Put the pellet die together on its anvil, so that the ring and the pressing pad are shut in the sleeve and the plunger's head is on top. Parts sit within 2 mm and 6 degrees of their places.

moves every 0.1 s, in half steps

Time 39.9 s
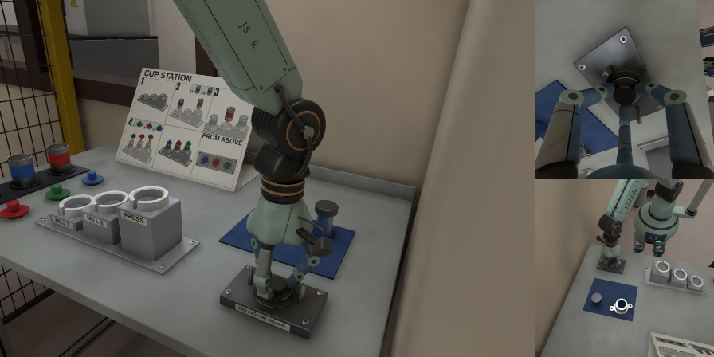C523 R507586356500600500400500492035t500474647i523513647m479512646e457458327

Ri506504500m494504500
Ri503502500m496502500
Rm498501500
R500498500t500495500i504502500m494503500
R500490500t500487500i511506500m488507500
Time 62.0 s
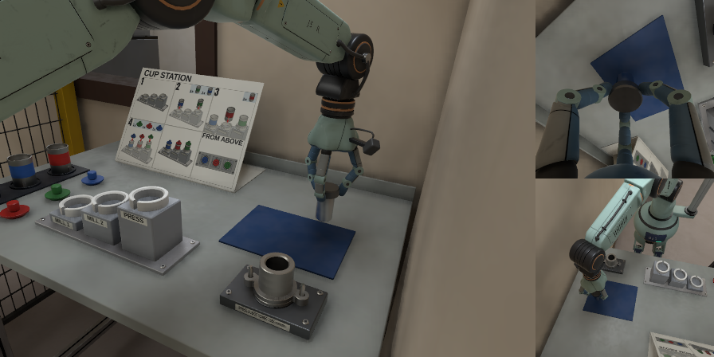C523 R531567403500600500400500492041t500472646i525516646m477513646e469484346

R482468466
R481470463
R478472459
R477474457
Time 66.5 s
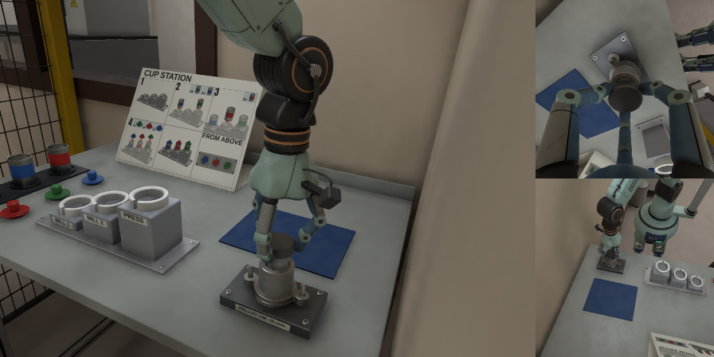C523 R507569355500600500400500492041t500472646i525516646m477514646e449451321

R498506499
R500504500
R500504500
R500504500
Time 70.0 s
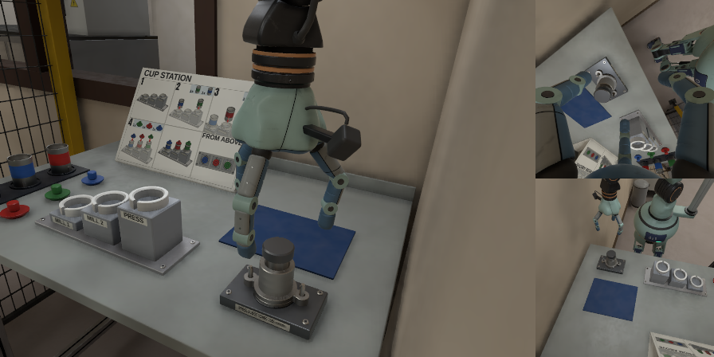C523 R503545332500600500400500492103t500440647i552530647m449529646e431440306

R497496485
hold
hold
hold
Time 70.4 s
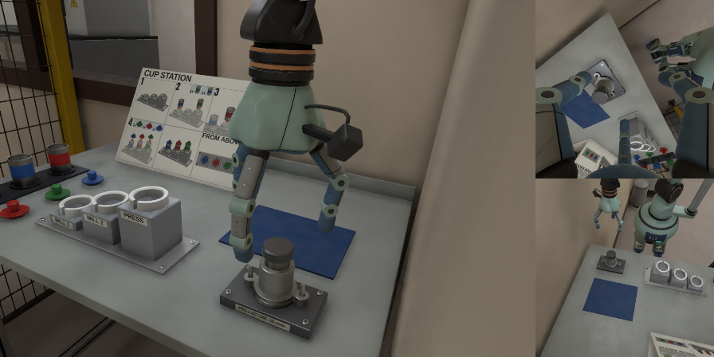C523 R503544330500600500400500492103t500440647i552530647m449529646e430439305

hold
hold
hold
hold
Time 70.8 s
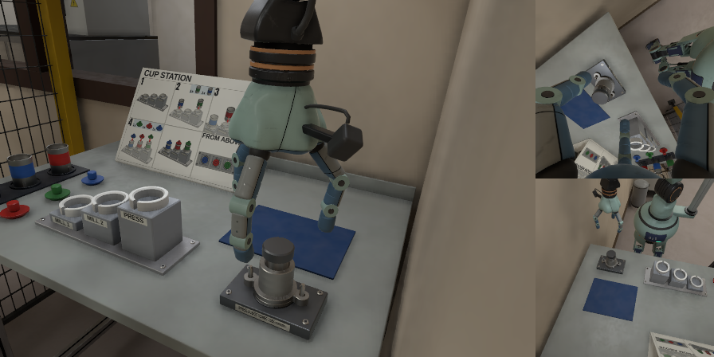C523 R503544330500600500400500492103t500440647i552530647m449529646e430439305

hold
hold
hold
hold
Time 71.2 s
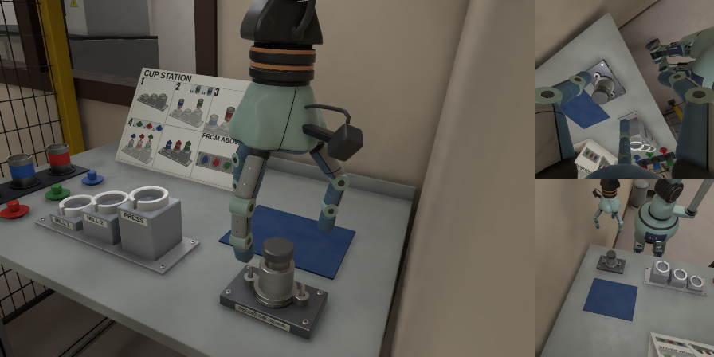C523 R503544330500600500400500492103t500440647i552530647m449529646e431439305

done
